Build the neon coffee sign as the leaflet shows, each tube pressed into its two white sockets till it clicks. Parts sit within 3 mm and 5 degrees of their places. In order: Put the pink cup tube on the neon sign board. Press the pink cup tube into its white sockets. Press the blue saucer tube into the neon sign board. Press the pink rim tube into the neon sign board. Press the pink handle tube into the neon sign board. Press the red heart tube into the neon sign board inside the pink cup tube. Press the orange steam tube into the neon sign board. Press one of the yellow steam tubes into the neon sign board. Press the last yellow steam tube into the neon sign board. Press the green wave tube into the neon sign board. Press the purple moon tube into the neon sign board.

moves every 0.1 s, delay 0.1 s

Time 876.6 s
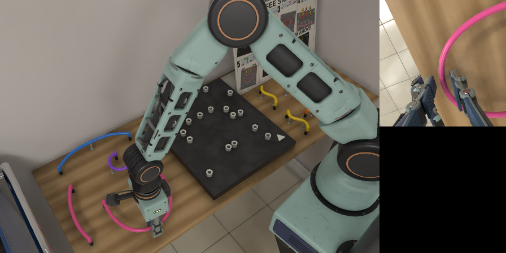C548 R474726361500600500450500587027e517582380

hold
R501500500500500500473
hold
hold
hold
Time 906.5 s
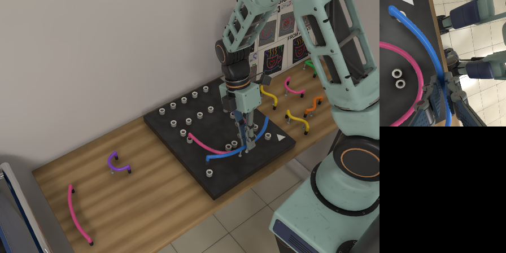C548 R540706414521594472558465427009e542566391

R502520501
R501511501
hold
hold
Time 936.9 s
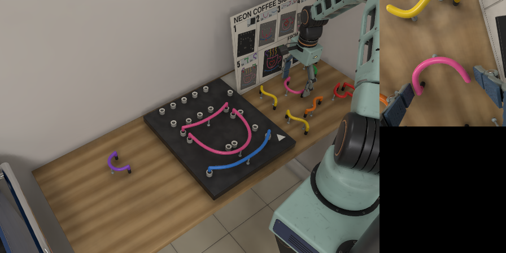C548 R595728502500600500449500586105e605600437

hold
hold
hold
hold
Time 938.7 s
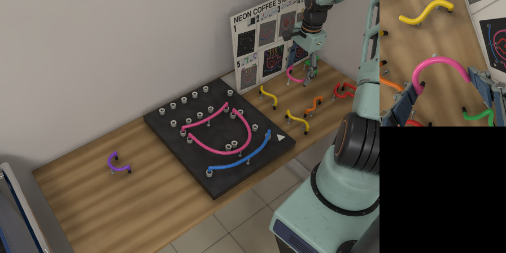C548 R595713502500600501455499589089e604591432

R495484494499515501500
R493487490500515500500
R492489488500515500500
R491491486500515500500
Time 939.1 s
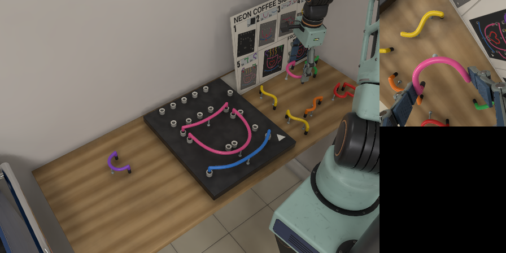C548 R592707499500600501477499597089e601585429

R490493485499515500500
R492496486499512500500
R494498490499508500500
R497499495500505500500
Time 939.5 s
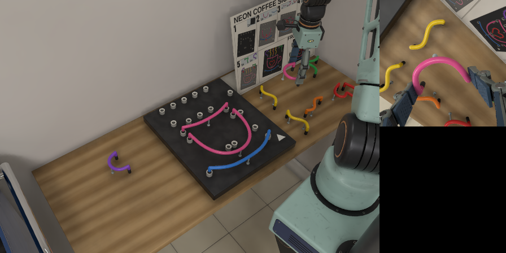C548 R589705493500600500496500600089e597579425

R499500498
hold
hold
R499499499500503500500
R497499496500508500500
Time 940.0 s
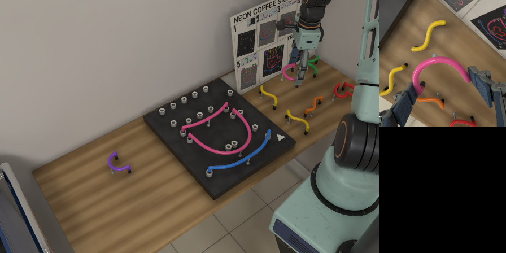C548 R588705492500600500499500600089e597578424

R494500494500512500500
R492500492500515500500
R492500492500517500500
R491500491500517500500
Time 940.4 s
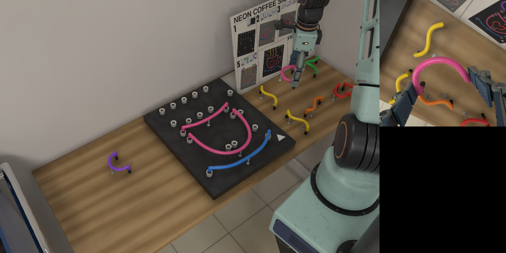C548 R586705490500600500516500599089e594577423

R492500491499517500500
R491500491500517500500
R493500491500517500500
R492500491500517500500
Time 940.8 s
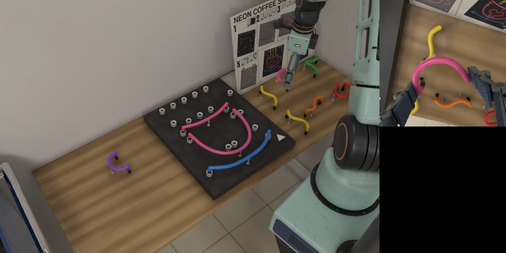C548 R583705486500600500541500591089e589574422

R493499492500517500500
R492498492500517500500
R492498491499517500500
R491499491499517500500
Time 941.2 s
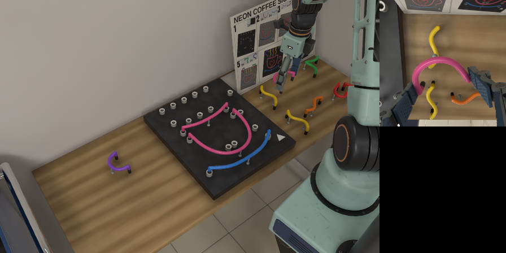C548 R579704482500600501563499577089e585572419

R491499492500516500500
R491499492500517500500
R491499492500517500500
R490500493500516500500
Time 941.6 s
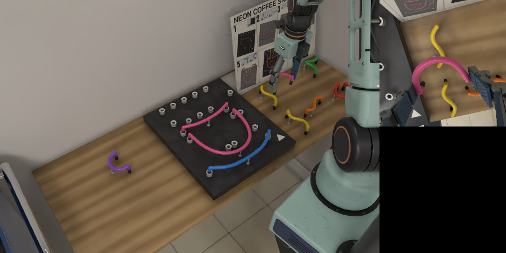C548 R575704478500600500581500558089e581570417

R491500493500517500500
R492500492500517500500
R492500491500517500500
R491500492500517500500
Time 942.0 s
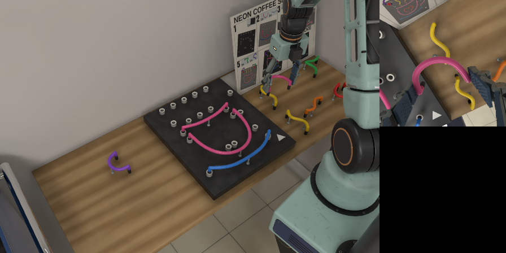C548 R571704475500600500594500535089e576569415

R491501492500517500500
R492501493500516500500
R492501493500517500500
R491501493499517500500
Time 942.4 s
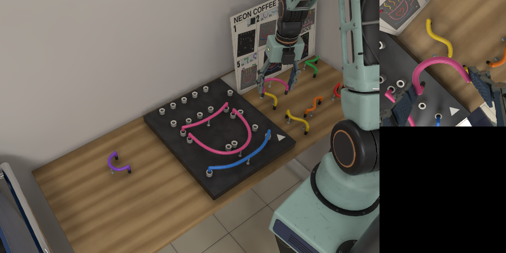C548 R568704471500600500599500510089e572568413

R490501494499517500500
R490500495500517500500
R490500495500517500500
R490500495500516499500
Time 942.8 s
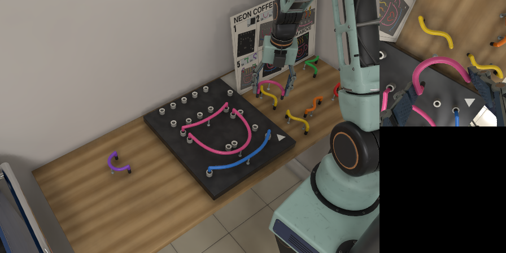C548 R563704468500600499599499484089e568568412

R490501494500516500500
R490502494500517500500
R490502494500517500500
R490502494500517499500
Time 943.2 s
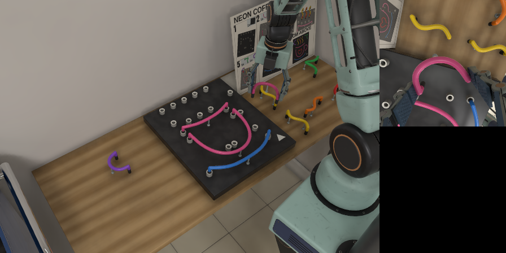C548 R559705466501600499591499459089e563568410

R491501494500517500500
R491501494500517500500
R490502494500517500500
R490503493500517500500
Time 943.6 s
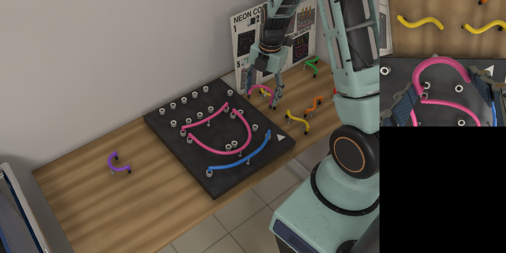C548 R555705463501600499577499437089e559568408

R490502493500517500500
R490503492500516500500
R490511491500512500500e492504501
R490519491500509499500e492508506
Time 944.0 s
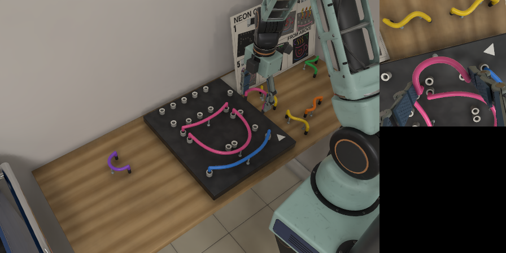C548 R550706460501600499559499419089e554568406

R493522493e492511509
R495520495
R497512497500500501500
hold
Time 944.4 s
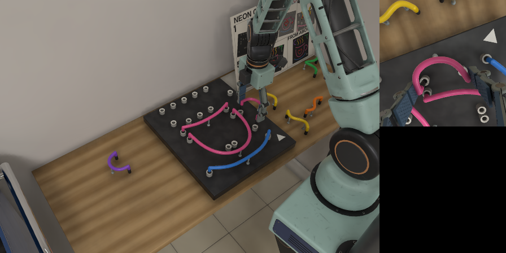C548 R547715457502600499552498415089e551572409

hold
hold
hold
R501501501
R501503501501500500500
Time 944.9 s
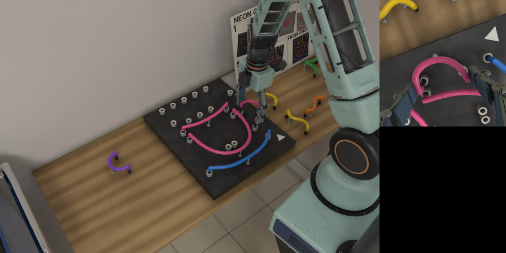C548 R547716457501600499552498415089e551573410

R501504500
R501503499
R500503500
R500503500
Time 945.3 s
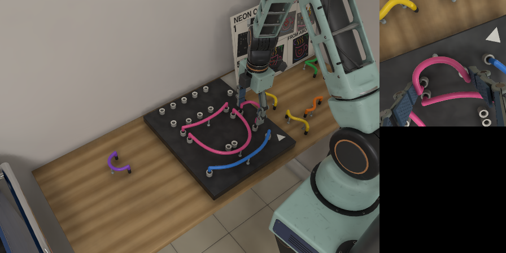C548 R547717457501600500552499415089e551573411

R500504501
R500504501
R500505501
R500504500
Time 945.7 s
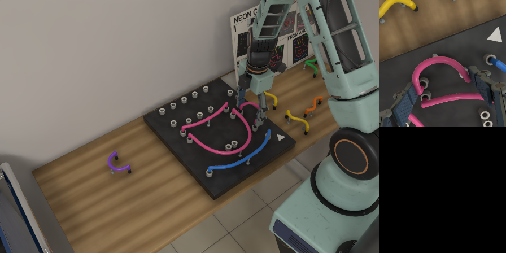C548 R547719457501600499552499414089e551574412

R500503500
R500503500
R500503500
R500503500
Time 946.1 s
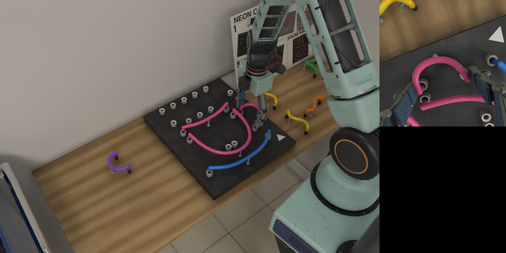C548 R547720457501600499552499414089e550575413

R500504500
R500505500
R500506500
R500507500
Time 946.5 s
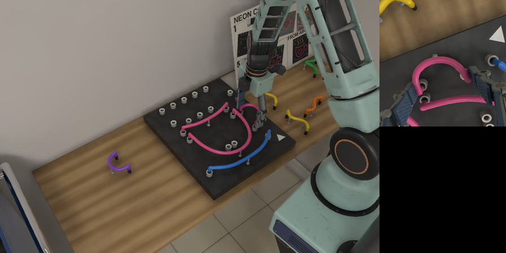C548 R547721457501600500552499414089e550575413

hold
hold
hold
R500503500
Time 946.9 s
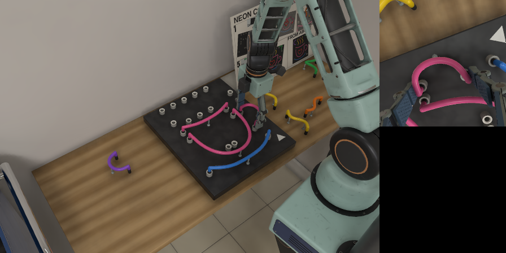C548 R547722457501600500552499414089e550576413

R500502500500499500514
R500502500500499500511
hold
hold
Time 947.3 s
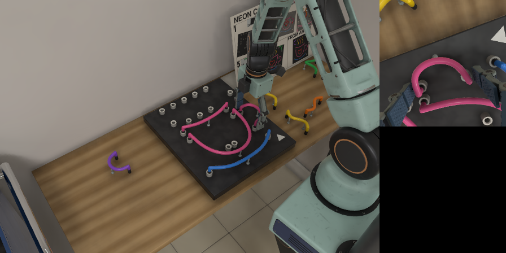C548 R547722457501600500553499415100e550576414

R500499500
R500496500
R500491500
R501486500
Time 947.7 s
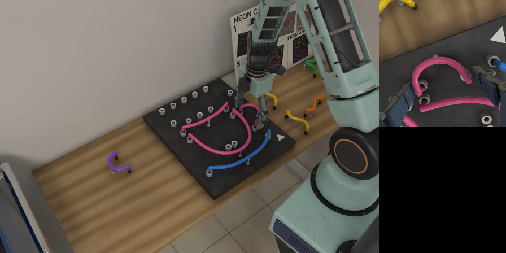C548 R547721457501600500553499415100e550576413

R501482500
R500479500
R499479500
R499487500
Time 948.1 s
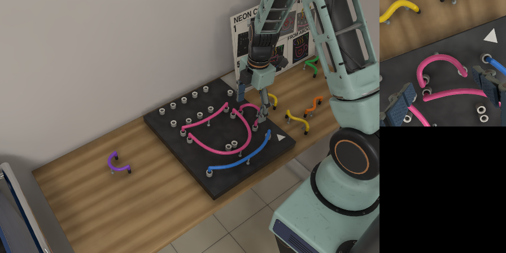C548 R547713457500600500553500415100e552571408

hold
R500500500
hold
R501500500
R504499502500497500500
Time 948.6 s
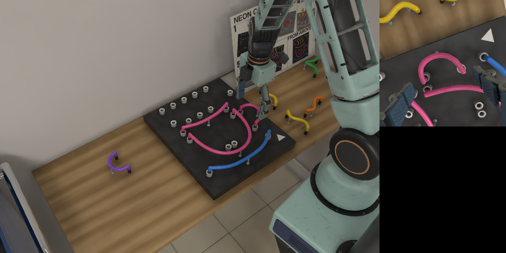C548 R547710457501600500553499415100e552569406

R508498505500492500500
R515498508500488500500
R520497511500484500500
R522497511500483500500
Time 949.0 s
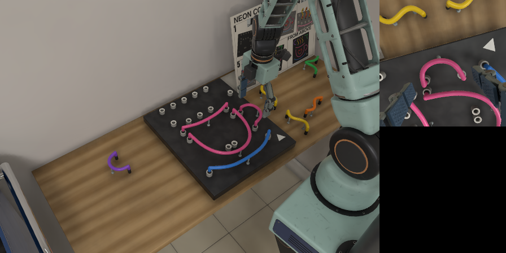C548 R551710459501600500561499421100e555569407

R523497510500482500500
R523498510500482500500
R522497510500483500500
R522498510500483500500
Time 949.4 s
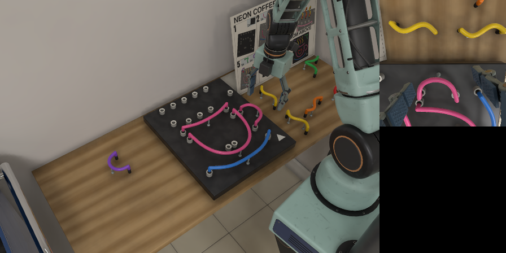C548 R561708463501600500580499440100e562569411

R522498510500483500500
R521498509500483500500
R521498509500483500500
R521498509500483500500
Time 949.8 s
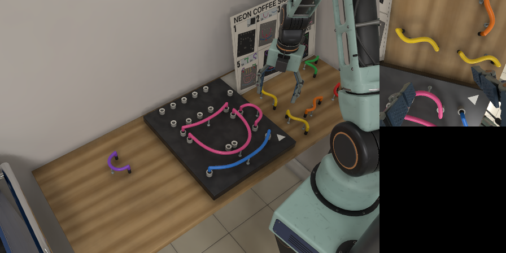C548 R570707468501600500593499463100e570569413

R522498509500483500500
R521498508500483500500
R521499507501483500500
R520500508501483500500
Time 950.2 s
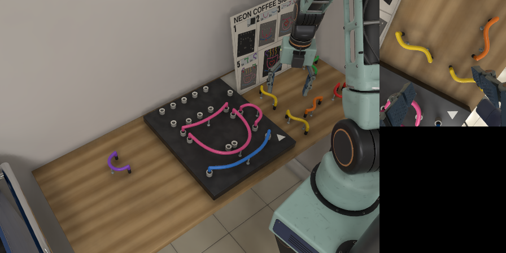C548 R579707472500600500599500489100e577569415

R520500509500483500500
R521499509500482500500
R522499508500483500497
R521501507500483500500
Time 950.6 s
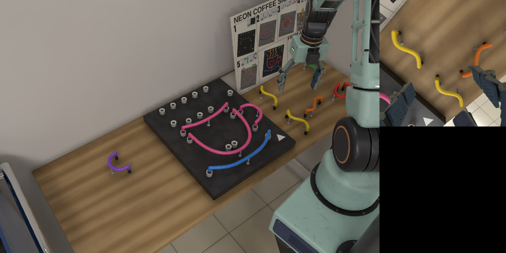C548 R588706475500600501599500515100e584570417

R519502506500483500492
R519501505500483500500
R519499505500483500494
R519499505500483500500
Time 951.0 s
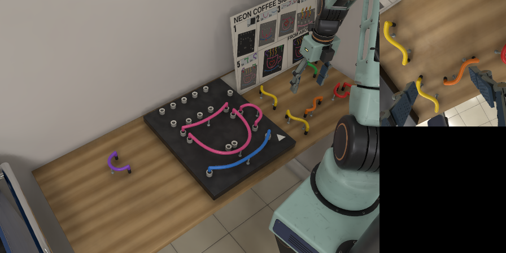C548 R597707478500600500591500541092e591572419

R517500505500483500493
R517500504500483500500
R517500503500483500493
R518501503500483500500
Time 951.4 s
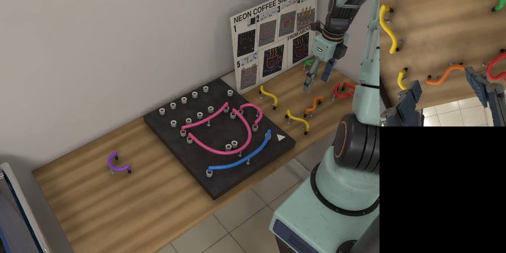C548 R605707480499600500578501563079e598574419

R517502503500483500493
R517502504500483500500
R516502504501483500494
R517503504501482500500
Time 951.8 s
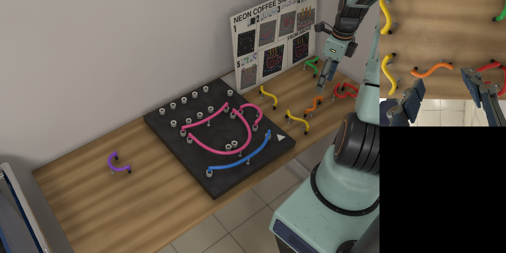C548 R613707482499600499558501581067e604576420

R517502504500482500494
R518502503500483500500
R518503503500483500493
R519504503500483500500
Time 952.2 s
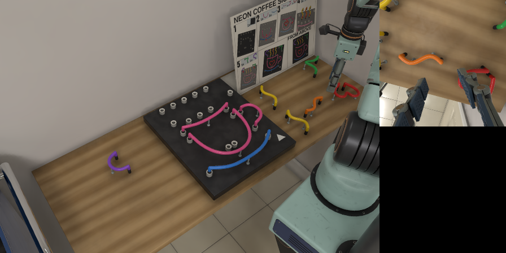C548 R620708484499600500535500594055e611578420

R519505505500483500493
R521505505500483500500
R521506505501483500496
R522509507501485500500
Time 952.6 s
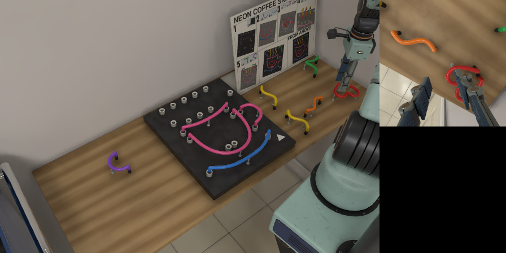C548 R628710485499600499509501600043e618583420

R521513508500489500500
R518517507500494499500
R514518504
R508512502
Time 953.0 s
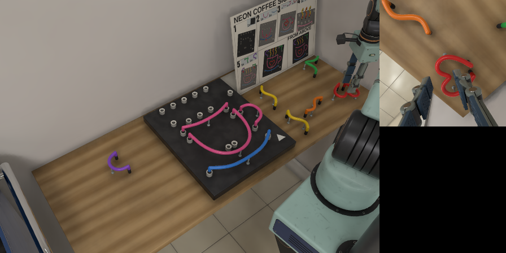C548 R637716488499600499492501600039e624589422

hold
hold
hold
R500500502500500500506
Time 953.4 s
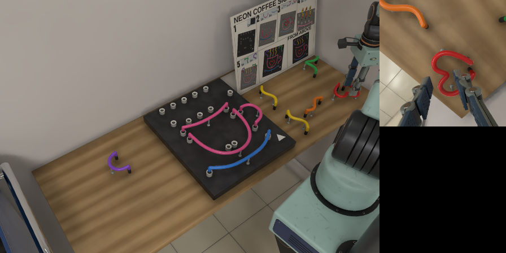C548 R639719489500600500492500600039e625592424

R500501504500500500519
R500501506
R500502506500500500524
R499502507
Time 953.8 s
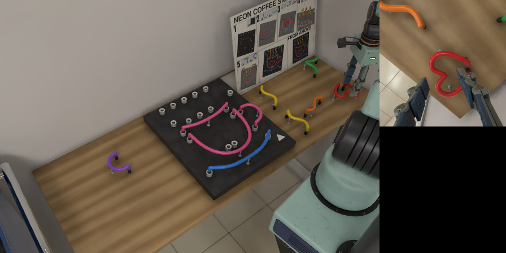C548 R639719490500600500492500600058e625593424

R499501508500500500518
R499501508
R500502507500500500514
R501502506
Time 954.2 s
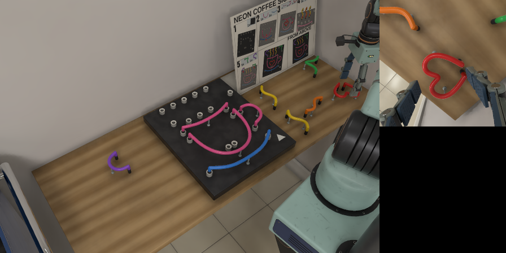C548 R639719494500600499492501600084e625595426

R502501505
hold
hold
hold
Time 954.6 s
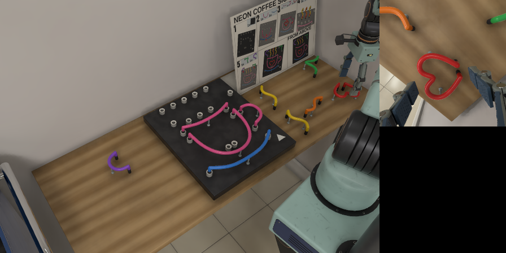C548 R639720496500600499492501600090e625597427

R499503499
R499507498501500500500
R500513499
R501516500
R500514501
